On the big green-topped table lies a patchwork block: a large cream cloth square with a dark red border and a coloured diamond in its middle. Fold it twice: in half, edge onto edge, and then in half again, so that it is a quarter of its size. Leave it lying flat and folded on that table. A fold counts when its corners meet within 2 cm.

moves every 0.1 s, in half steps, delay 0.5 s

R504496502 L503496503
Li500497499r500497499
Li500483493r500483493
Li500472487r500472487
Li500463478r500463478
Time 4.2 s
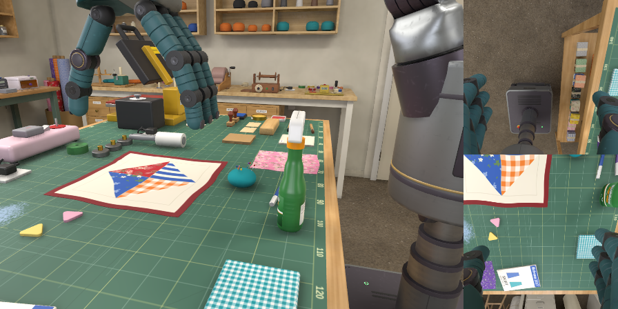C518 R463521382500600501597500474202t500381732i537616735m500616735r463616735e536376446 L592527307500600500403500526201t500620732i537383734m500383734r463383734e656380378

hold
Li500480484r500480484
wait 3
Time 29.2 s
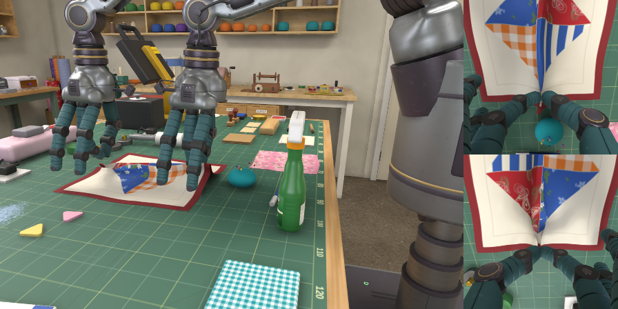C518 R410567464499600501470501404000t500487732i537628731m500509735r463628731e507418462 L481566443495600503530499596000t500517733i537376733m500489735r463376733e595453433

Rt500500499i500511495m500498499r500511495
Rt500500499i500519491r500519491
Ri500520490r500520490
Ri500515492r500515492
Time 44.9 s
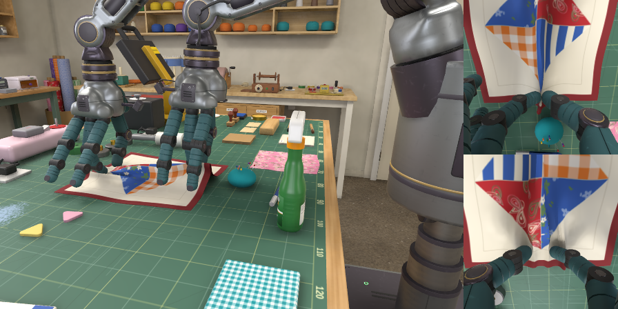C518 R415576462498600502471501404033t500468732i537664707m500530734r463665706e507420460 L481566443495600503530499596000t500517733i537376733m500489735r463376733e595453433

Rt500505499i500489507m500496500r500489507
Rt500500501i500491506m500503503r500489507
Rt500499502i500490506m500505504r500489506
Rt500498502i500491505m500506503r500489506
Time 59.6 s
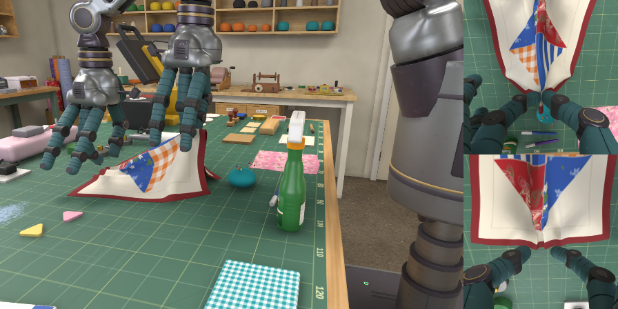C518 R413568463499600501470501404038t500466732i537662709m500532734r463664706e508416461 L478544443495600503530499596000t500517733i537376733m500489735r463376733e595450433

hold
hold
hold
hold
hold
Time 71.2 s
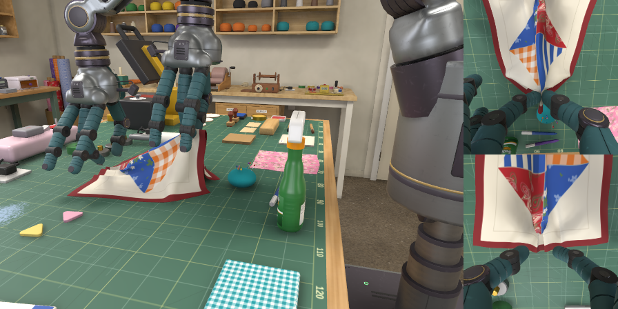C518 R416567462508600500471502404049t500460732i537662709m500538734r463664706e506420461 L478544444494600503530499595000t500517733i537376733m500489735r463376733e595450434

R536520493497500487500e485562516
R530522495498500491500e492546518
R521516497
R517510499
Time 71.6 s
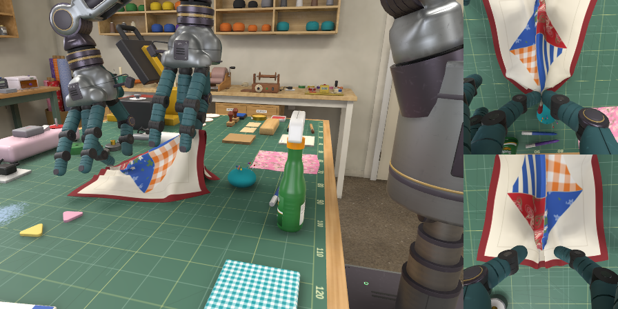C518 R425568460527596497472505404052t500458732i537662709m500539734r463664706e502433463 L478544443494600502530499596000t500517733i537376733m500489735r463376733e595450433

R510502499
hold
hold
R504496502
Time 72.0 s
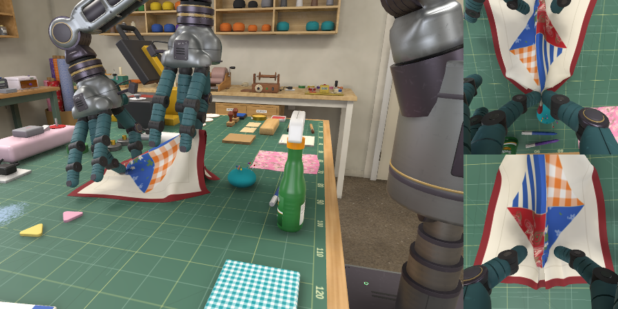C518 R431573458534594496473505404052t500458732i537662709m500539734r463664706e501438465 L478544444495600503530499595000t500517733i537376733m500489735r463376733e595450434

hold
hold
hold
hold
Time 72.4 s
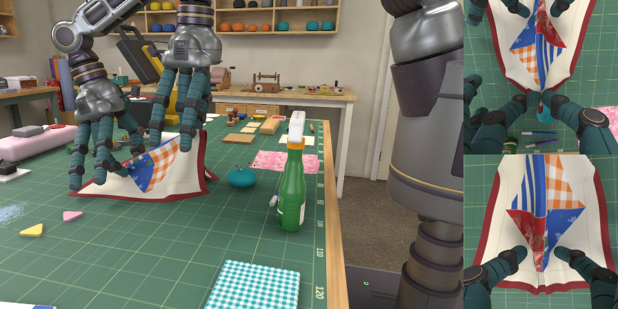C518 R431574458534594495473505404052t500458732i537662709m500539734r463664706e501437465 L478544444495600503530499595000t500517733i537376733m500489735r463376733e595450434

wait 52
Rt500505500i500502498m500495500
hold
Rt500505500
Rt500505500m500495500
Rt500505500m500496500
Rt500505500m500496500
Rt500505500m500496500
Rt500505500m500496500
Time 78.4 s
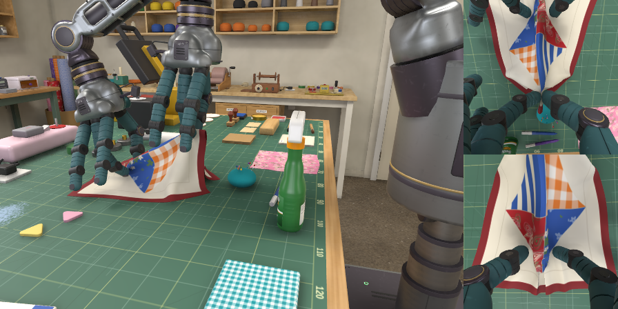C518 R432574458534594495473505404044t500463732i537661710m500535734r463664706e501437465 L478544443495600503530499595000t500517733i537376733m500489735r463376733e595450434

Rt500505500m500496500
Rt500505500m500496500
Rt500505500m500496500
Rt500505500m500496500
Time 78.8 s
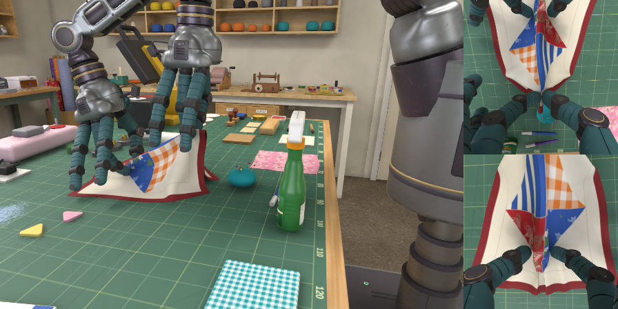C518 R432574458534594495473505404033t500468732i537661710m500530734r463664706e501437465 L478544443495600503530499596000t500517733i537376733m500489735r463376733e595450434

Rt500505500m500496500
Rt500505500m500496500
Rt500505500m500496500
Rt500505500m500496500
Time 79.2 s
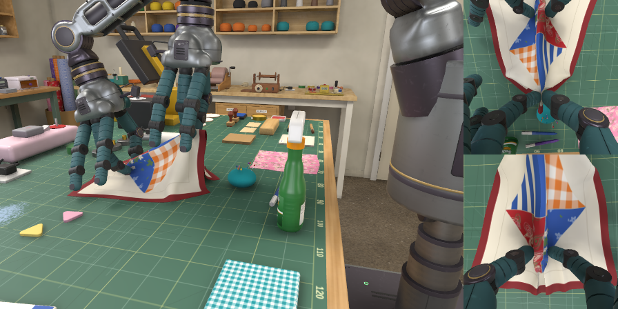C518 R432574458534594495473505404023t500474732i537661710m500525734r463664706e501437465 L478544443495600503530499595000t500517733i537376733m500489735r463376733e595450434

Rt500504500m500496500
Rt500505500m500495500
Rt500504500m500495500
Rt500505500m500495500
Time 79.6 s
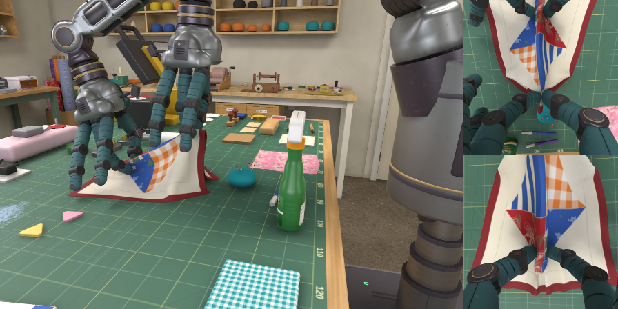C518 R432574458534594495473505404013t500479732i537661710m500521734r463664706e501437465 L478544443495600503530499595000t500517733i537376733m500489735r463376733e595450434

Rt500505500m500495500
Rt500505500m500495500
Rt500506500m500494500
Rt500506497i500503497m500491496r500499501
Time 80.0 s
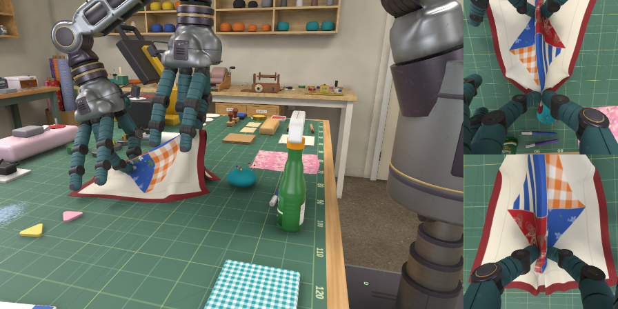C518 R432574458534594495473505404003t500484732i537661710m500515734r463664706e501437465 L478544443495600503530499595000t500517733i537376733m500489735r463376733e595450434

Rt500516493i500499501m500477490r500494505
Rt500524488i500494505m500465482r500491508
Rt500526487i500490508m500462480r500490508
Ri500488509r500490508
Ri500490508r500490507
Ri500490507r500489507
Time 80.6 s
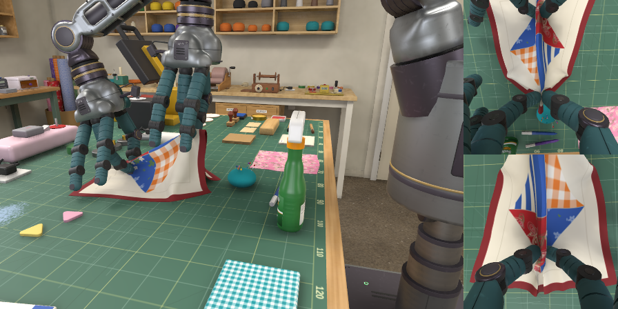C518 R432574458534594495473505404000t500486733i537660711m500514736r463663708e501437465 L478544443495600503530499595000t500517733i537376733m500489735r463376733e595450434

Ri500491506r500489507
Rr500489507
Ri500496502r500489506
Ri500497502r500489506
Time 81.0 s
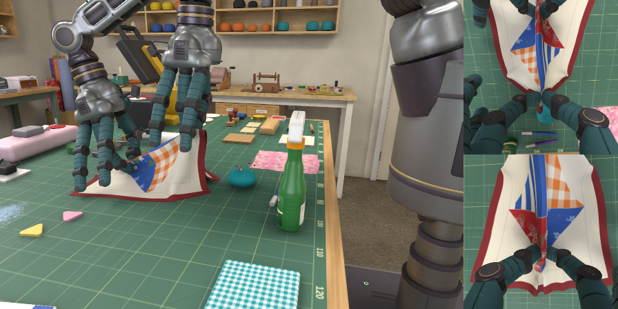C518 R432574458534594495473505404000t500487733i537648720m500514736r463650717e501437465 L478544443495600503530499595000t500517733i537376733m500489735r463376733e595450434

R504494502i500496502r500489506 L513500502
R503490503i500496502r500491505 L514510501
R500486503500502500500i500498501r500492504 L516522500
R497482503497502500500i500497501 L517534499
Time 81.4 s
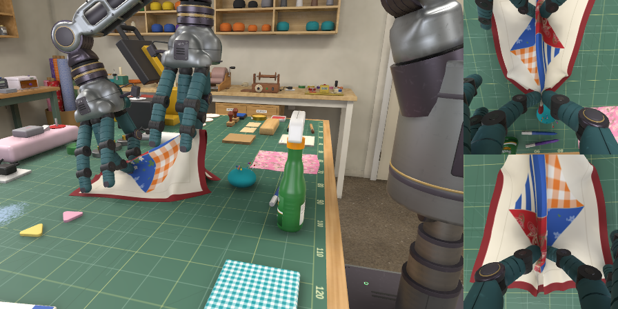C518 R432574458534594495473505404000t500487733i537639726m500514736r463637726e501437465 L478544443495600503530499595000t500517733i537376733m500489735r463376733e595450434

R495480504i500497501 L517540499
R495478504497500503500 L517540501
R495478504497502503500i500495502 L517540501
R495478504i500495502 L518540500
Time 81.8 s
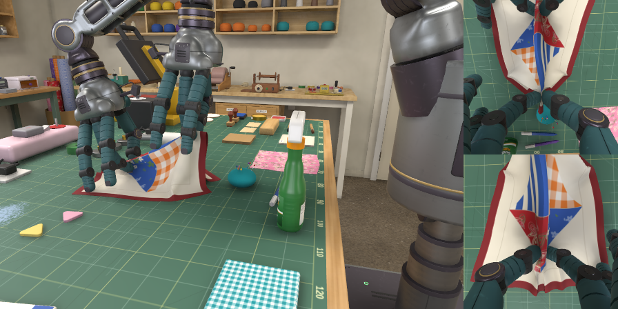C518 R431573458534594495472505404000t500487733i537634728m500514736r463626731e502437466 L479547443495600502530499595000t500517733i537376733m500489735r463376733e596449431

R498482504497502500500i500495502 L516536500
R498486501i500496502 L511526498
R500488503 L508512501
R503492503 L507502502
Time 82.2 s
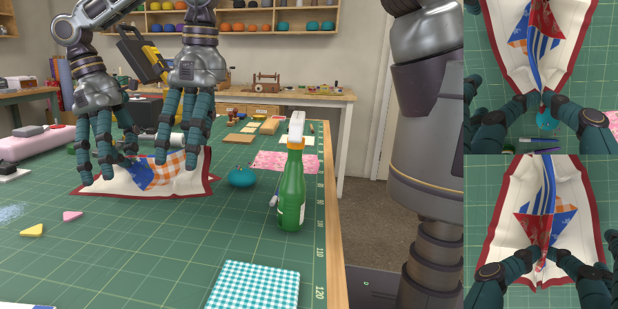C518 R429569458533594492471502404000t500487733i537631730m500514736r463624732e502435467 L481557443495600502530499596000t500517733i537376733m500489735r463376733e596451426

hold
hold
hold
hold
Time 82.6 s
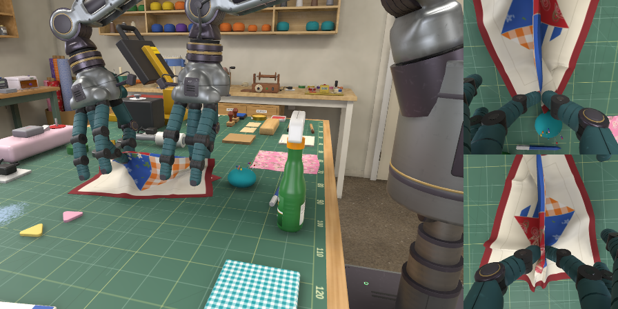C518 R428567458533594491471501404000t500487733i537625732m500514736r463624732e502435468 L483564442495600502530499596000t500517733i537376733m500489735r463376733e597452423

hold
L503496500
hold
L504496502
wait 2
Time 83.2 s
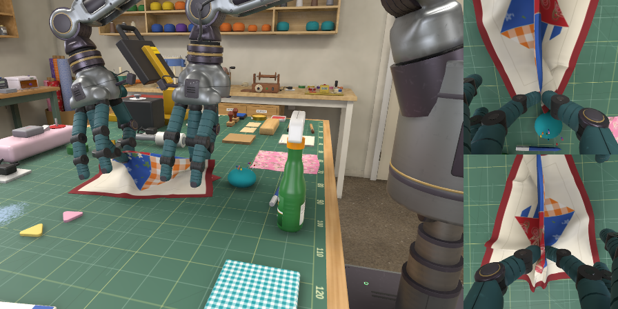C518 R428567459533594491471501404000t500487733i537625732m500514736r463624732e502435468 L483564443495600503530499596000t500517733i537376733m500489735r463376733e597452423

hold
hold
hold
hold
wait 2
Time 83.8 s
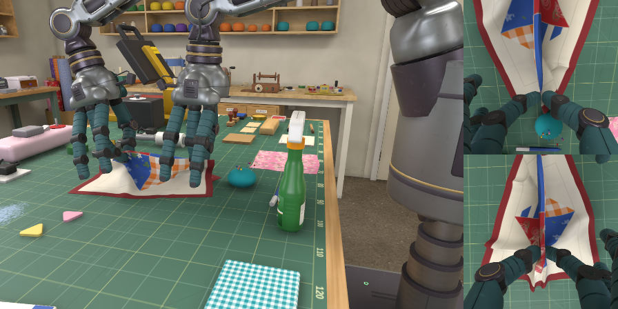C518 R428567459533594491471501404000t500487733i537625732m500514735r463624732e502435468 L483564442495600503530499596000t500517733i537376733m500489735r463376733e597453424

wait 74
Rt500521490i500505498m500468484r500505498
Rt500504495i500521489m500488492r500520489
Rt500486498i500526485m500509498r500522488
Rt500481499i500530479m500516499r500527483
Rt500479500i500522483m500519501r500524483
Rt500488501m500512502
Rt500496501m500503501
Rt500498500m500502500r500503497
R500498503500500503500t500494500m500506500
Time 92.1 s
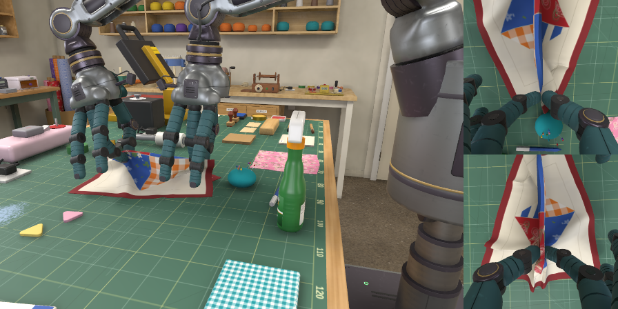C518 R428566459533594491471501404005t500482731i537646721m500515733r463644722e502435468 L483564442495600503530499596000t500517733i537376733m500489735r463376733e597453424

R490500506504498507500
R478502508507498515500
R470506508511500519500
R469512510513500521500
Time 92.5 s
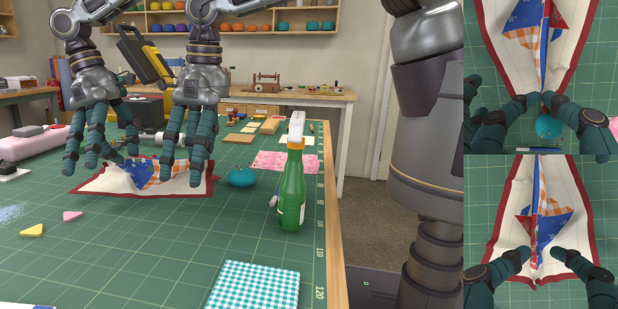C518 R428566459533594491471501404036t500466732i537663707m500531735r463663707e502435468 L483564442495600503530499596000t500517733i537376733m500489735r463376733e597453424

R471516509512498524500
R478516508511498522500
R485512505510500518500
R491506505508500512500
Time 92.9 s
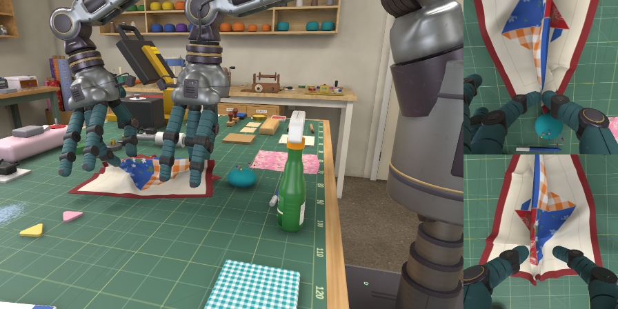C518 R424568460526596495471503404047t500461732i537664707m500537735r463664706e502432466 L483564442495600503530499596000t500517733i537376733m500489735r463376733e597453424

hold
hold
hold
hold
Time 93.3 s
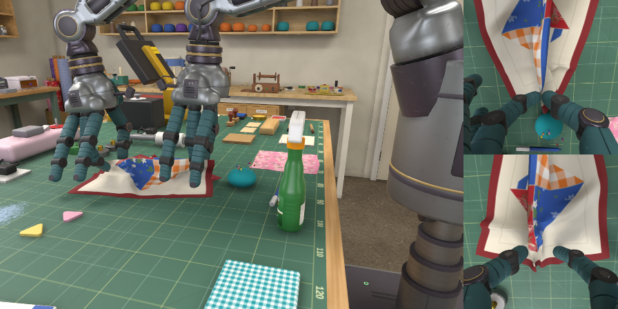C518 R417573462513599503471507405048t500460732i537664707m500537735r463664706e504428462 L483564442495600503530499596000t500517733i537376733m500489735r463376733e597453424

hold
hold
hold
hold
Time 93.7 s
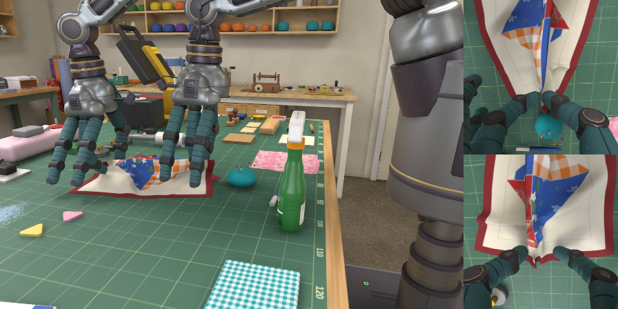C518 R416574463509599506470508405048t500460732i537664707m500537735r463664706e504427461 L483564442495600503530499596000t500517733i537376733m500489735r463376733e597453424

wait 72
R507502502492500506500
R510508505489500512500
R508508506491500511500
R504504502
R503500500
R503500500
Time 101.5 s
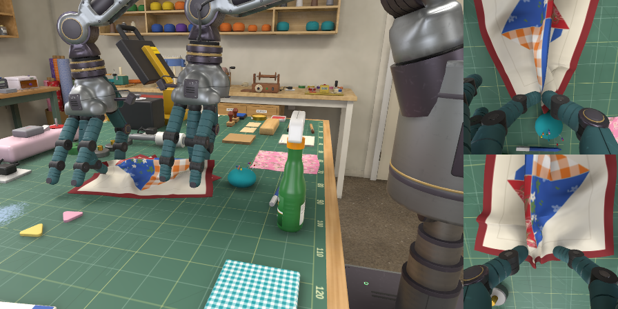C518 R416574462509600505470507405048t500460732i537664707m500537735r463664706e505425462 L483564442495600503530499596000t500517733i537376733m500489735r463376733e597453424

hold
hold
hold
hold
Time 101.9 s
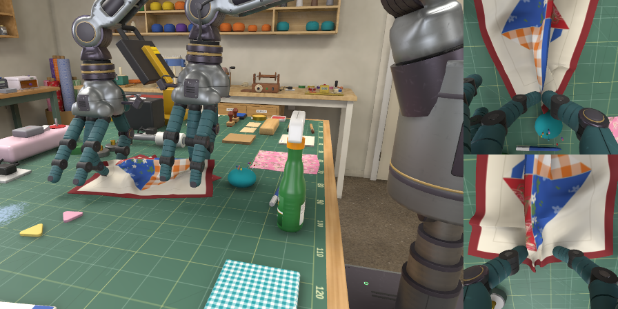C518 R417576463503600500470501405047t500460732i537664707m500536734r463664706e505421465 L483564442495600503530499596000t500517733i537376733m500489735r463376733e597453424

Rm500502501
Rt500501501
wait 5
Rm500502500
Rt500500499
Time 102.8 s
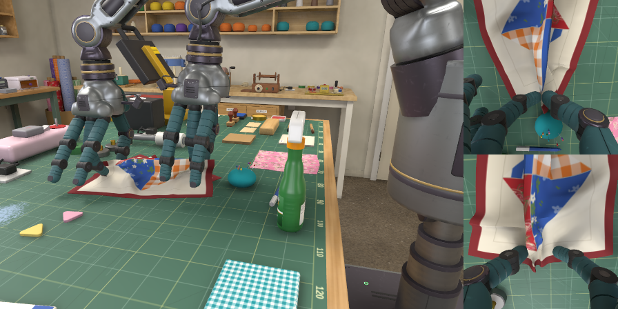C518 R417576463503600500470501405047t500461732i537664707m500537735r463664706e505422465 L483564442495600503530499595000t500517733i537376733m500489735r463376733e597453424

hold
hold
Rm500502501
hold
Rt500499500
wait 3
R503492500t500500501
R503486500500498500500
R503486500500486500500
R504492502500476500500m500499500
R504504502500482500500
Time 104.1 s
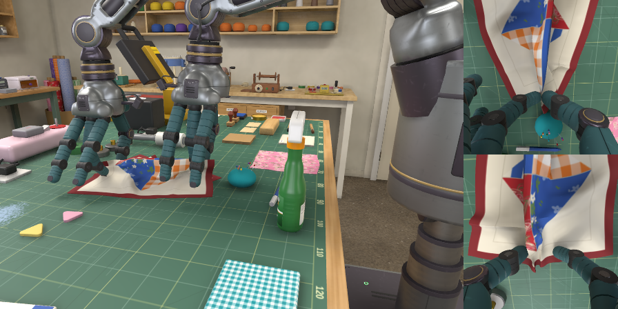C518 R417576463503600500470501405048t500460731i537664707m500536734r463664706e505422465 L483564442495600503530499595000t500517733i537376733m500489735r463376733e597453424

R503510503
R504508502
R504502502500500500500
Rt500504500m500497500
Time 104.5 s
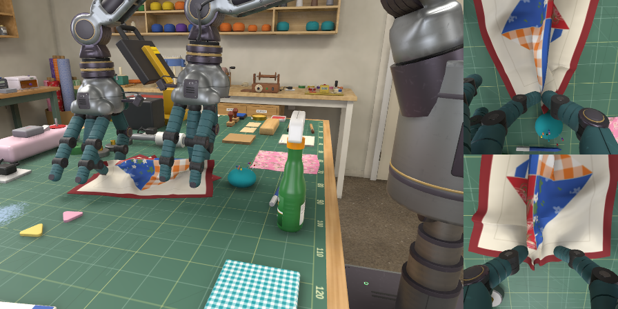C518 R417575462503600500480501402050t500460732i537664707m500538735r463664706e506420465 L483564442495600503530499596000t500517733i537376733m500489735r463376733e597453424

Rt500506500m500495500
Rm500495500
R503502500t500506500m500495500
Rt500506500m500495500
Rm500495500
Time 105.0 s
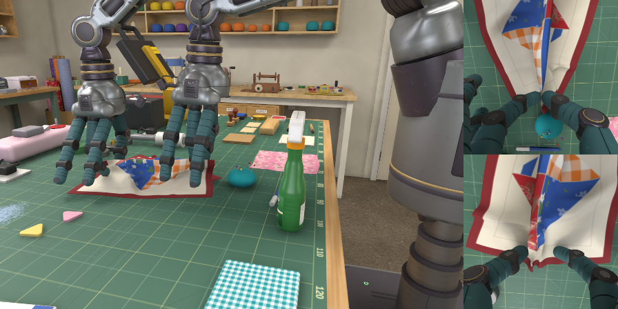C518 R417576463503600500483501402048t500460732i537664707m500537735r463664706e505422465 L483564442494600503530499596000t500517733i537376733m500489735r463376733e597453424

Rt500505500m500495500
Rt500505500m500495500
Rt500505500m500495500
Rt500505500m500496500
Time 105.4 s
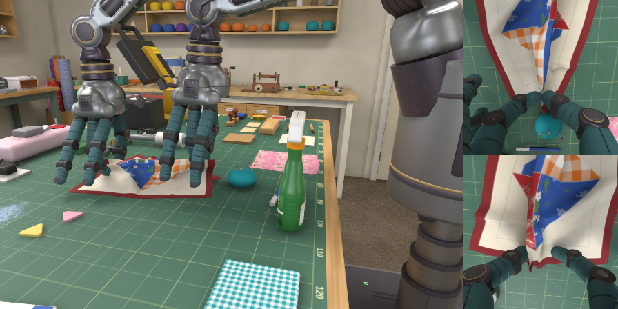C518 R417576463504600501483501402037t500466732i537664707m500532734r463664706e505422465 L483564442495600503530499596000t500517733i537376733m500489735r463376733e597453424

Rt500505500m500496500
Rt500505500m500496500
Rt500505500m500496500
Rt500504500m500496500
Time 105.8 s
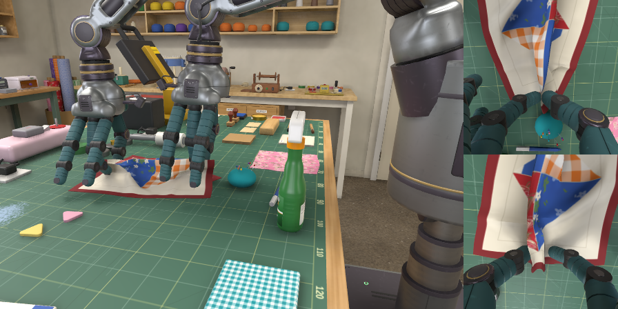C518 R417576463504600501483501402026t500472732i537664707m500526734r463664706e505422465 L483564442495600503530499596000t500517733i537376733m500489735r463376733e597453424

Rt500504500m500496500
Rt500504500m500496500
Rt500504500m500496500
Rt500504500m500496500
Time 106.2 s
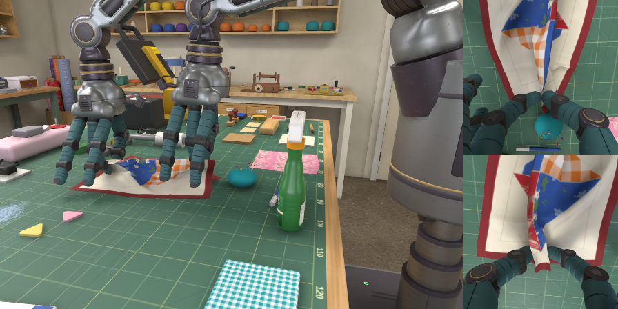C518 R417576463504600501483501402016t500477732i537664707m500521734r463664706e505422465 L483564442495600503530499596000t500517733i537376733m500489735r463376733e597453424

Rm500496500
Rt500503501m500496501
Rt500503501m500496501
Rt500500501m500495500
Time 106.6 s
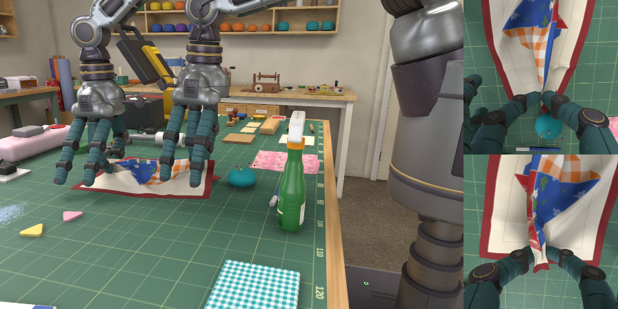C518 R417576463504600501483501402007t500481731i537664707m500517734r463664706e505422465 L483564442495600503530499596000t500517733i537376733m500489735r463376733e597453424

Rt500499500m500493500
Rt500509496i500497503m500486494r500496503
Rt500518492i500490508m500475487r500490508
Rt500526488m500465480r500490508
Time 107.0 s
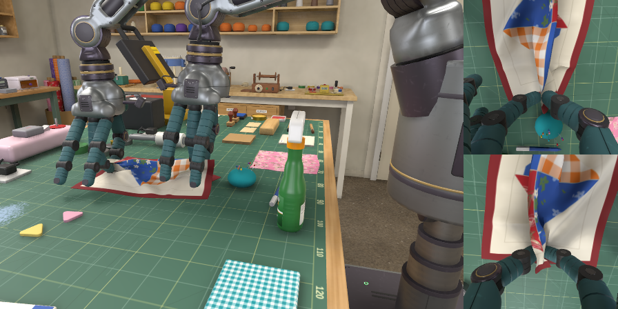C518 R417576463503600501483501402000t500484732i537664707m500513735r463664706e505422465 L483564442495600503530499596000t500517733i537376733m500489735r463376733e597453424

Ri500490508m500465481r500490508
Ri500490507r500490507
Ri500490507r500490507
Ri500489507r500489507
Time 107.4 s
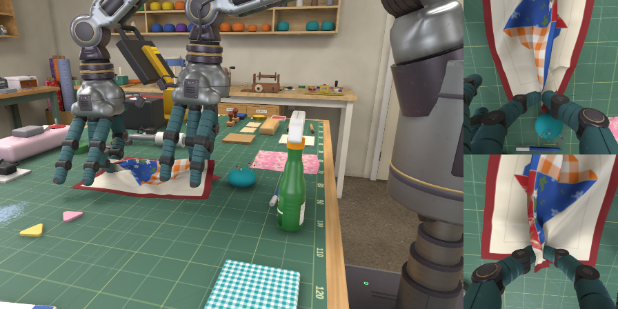C518 R417576462503600500483501402000t500483732i537663708m500511735r463662708e505422465 L483564442495600503530499596000t500517733i537376733m500489735r463376733e597453424

Ri500489507r500489507
Ri500489506r500489506
Ri500489506r500489506
Ri500490505r500489506
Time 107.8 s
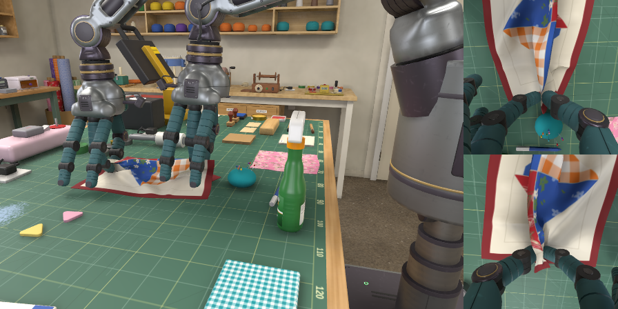C518 R417576463503600501483501402000t500484732i537649719m500511735r463649718e505422465 L483564442495600503530499596000t500517733i537376733m500489735r463376733e597453424

Ri500491504r500491505
Ri500493503r500493504
hold
hold
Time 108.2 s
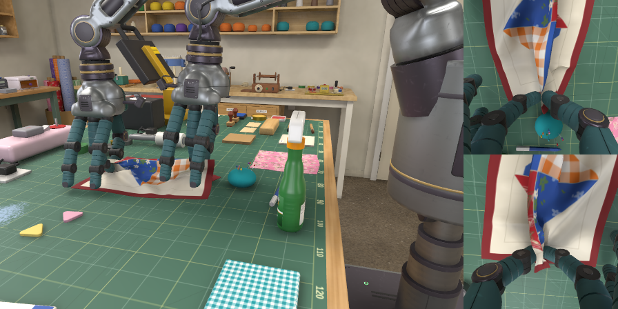C518 R417576463503600501483501402000t500484732i537636727m500511735r463636726e505422465 L483564442495600503530499596000t500517733i537376733m500489735r463376733e597453424

hold
hold
hold
hold
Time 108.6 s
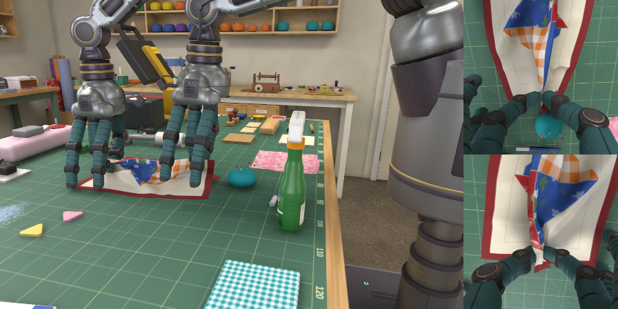C518 R417576463503600501483501402000t500484732i537625731m500511735r463626732e505422465 L483564442495600503530499596000t500517733i537376733m500489735r463376733e597453424

hold
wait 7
R504494502
R503484500
R498472501500504500500
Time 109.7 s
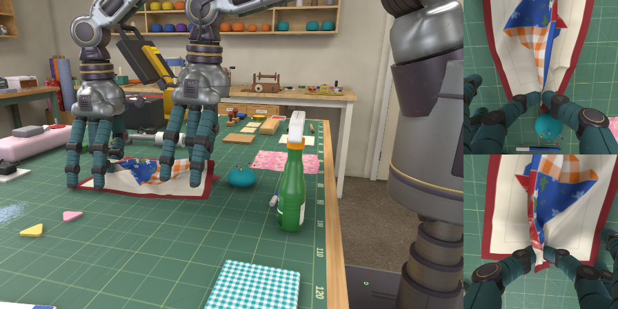C518 R417576463503600501483501402000t500484732i537625732m500511735r463625732e505422465 L483564442495600503530499596000t500517733i537376733m500489735r463376733e597453424

R497460503500506500500
R493456504500508500500
R488458505500510500500
R488468505500510500500
R491478502500508500500 L504496502
hold
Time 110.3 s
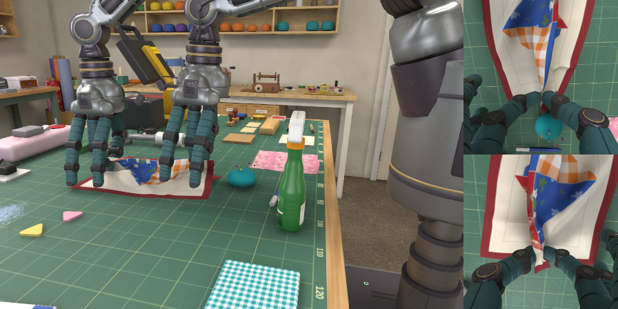C518 R416573463504600501481501402000t500484732i537625732m500511735r463624732e506419465 L483564442495600503530499596000t500517733i537376733m500489735r463376733e597453424

hold
hold
hold
hold
